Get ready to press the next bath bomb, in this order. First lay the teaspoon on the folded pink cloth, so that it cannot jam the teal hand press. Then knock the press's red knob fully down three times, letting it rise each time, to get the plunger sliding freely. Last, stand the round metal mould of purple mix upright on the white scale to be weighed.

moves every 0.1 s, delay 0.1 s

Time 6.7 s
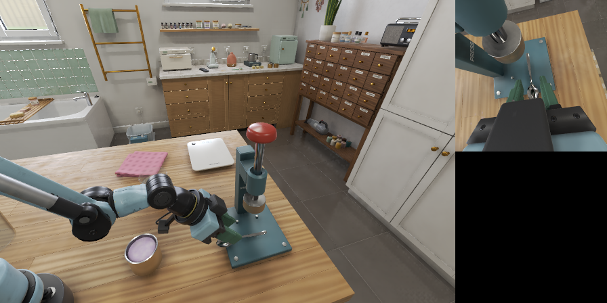C534 R503607321559579518528500404036

hold
hold
hold
R504505502
R509511504
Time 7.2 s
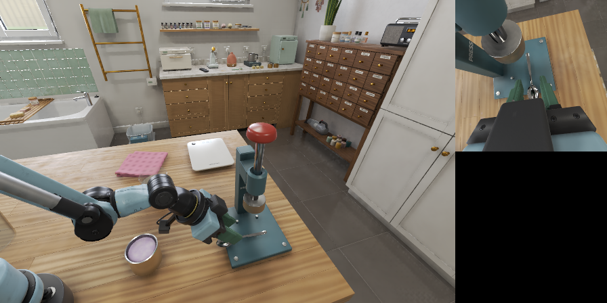C534 R504608322559579518529500404036

R512515506
R513516506
R511515505
R508511503
R504506501
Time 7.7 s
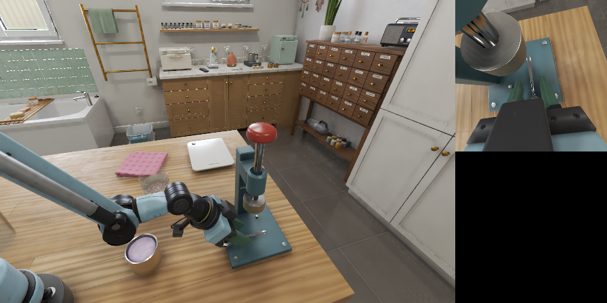C534 R510615324559579518529500404036

R502502500
hold
R500500500500500500464
hold
hold
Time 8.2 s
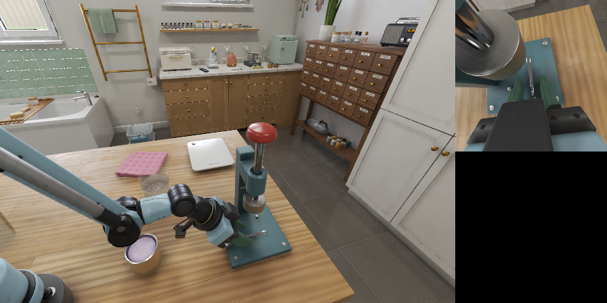C534 R510616324559579518529500404036

hold
hold
hold
hold
hold
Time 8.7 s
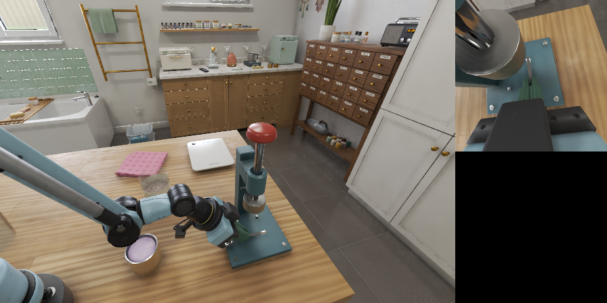C534 R510616324559579518529500404005

R496495499
R491490497
R485484496
R482480495
R483482495
